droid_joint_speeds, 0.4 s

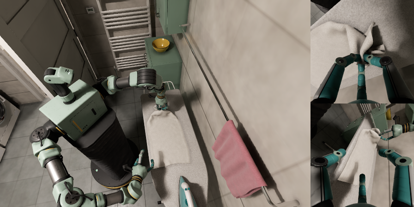R joints 91 20 -125 79 -15 61 102, 464 52 1001, -39 82 -43, 60 58 56, 90, tips 0 -53 147, 45 26 147, -46 27 147. L joints 125 8 135 124 69 37 15, 328 443 980, 0 0 -100, -71 71 0, 5, tips 0 10 145, 6 -5 145, -11 -9 142. Torso joints 439. Camera 746 -144 2005, -38 47 -80, 81 58 -4

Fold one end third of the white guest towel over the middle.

[0.00, 0.00, 0.00, 0.00, 0.00, 0.00, 0.00, 0.36, 0.000, 0.000, 0.000, 0.000, 0.000, 0.000, 0.000, 0.000, 0.000, 0.10, -0.11, -0.13, 0.01, -0.25, 0.16, 0.13, 0.89, 0.000, 0.000, 0.000, 0.000, 0.000, 0.000, 0.000, 0.000, 0.000, 0.000]
